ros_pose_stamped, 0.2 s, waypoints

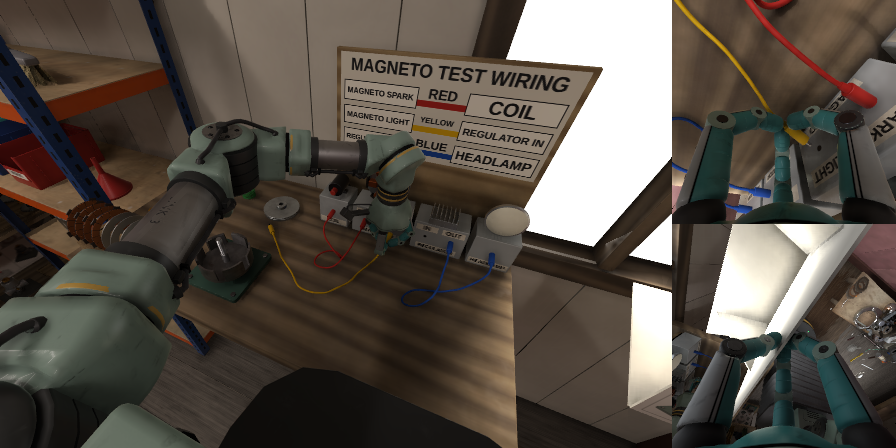R 389 -524 322, 0 0 -100, -100 2 0, 0, tips 0 -11 146, 4 2 146, -5 2 145. L 570 102 28, 8 0 -100, 51 86 4, 8, tips 0 12 133, 9 -5 131, -10 -8 133. Base. Head 23 42. Camera 103 30 507, 69 29 -67, 38 -92 0
right_pose: {position: {x: 0.3889, y: -0.5243, z: 0.3222}, orientation: {x: 0.700, y: -0.714, z: -0.002, w: 0.001}}
right_gripper: {position: 0.0000}
right_thumb: {thumb_x: 0.0000, thumb_y: -0.0108, thumb_z: 0.1457}
right_index: {index_x: 0.0044, index_y: 0.0022, index_z: 0.1457}
right_middle: {middle_x: -0.0050, middle_y: 0.0023, middle_z: 0.1453}
left_pose: {position: {x: 0.5702, y: 0.1020, z: 0.0277}, orientation: {x: 0.268, y: 0.963, z: 0.010, w: 0.038}}
left_gripper: {position: 0.0077}
left_thumb: {thumb_x: 0.0000, thumb_y: 0.0124, thumb_z: 0.1327}
left_index: {index_x: 0.0085, index_y: -0.0049, index_z: 0.1305}
left_middle: {middle_x: -0.0102, middle_y: -0.0084, middle_z: 0.1329}
base: {forward: 0.0000, left: 0.0000, turn_left: 0.000}
head: {pan: 0.395, tilt: 0.728}

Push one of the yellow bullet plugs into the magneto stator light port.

right_pose: {position: {x: 0.3889, y: -0.5241, z: 0.3232}, orientation: {x: 0.700, y: -0.714, z: -0.001, w: 0.000}}
right_gripper: {position: 0.0338}
right_thumb: {thumb_x: 0.0000, thumb_y: 0.0146, thumb_z: 0.1287}
right_index: {index_x: -0.0266, index_y: -0.0157, index_z: 0.1156}
right_middle: {middle_x: 0.0257, middle_y: -0.0149, middle_z: 0.1165}
left_pose: {position: {x: 0.5782, y: 0.1028, z: 0.0265}, orientation: {x: 0.267, y: 0.963, z: 0.010, w: 0.038}}
left_gripper: {position: 0.0000}
left_thumb: {thumb_x: 0.0000, thumb_y: 0.0085, thumb_z: 0.1299}
left_index: {index_x: 0.0070, index_y: -0.0043, index_z: 0.1295}
left_middle: {middle_x: -0.0052, middle_y: -0.0034, middle_z: 0.1290}
base: {forward: 0.0002, left: 0.0000, turn_left: 0.000}
head: {pan: 0.393, tilt: 0.727}
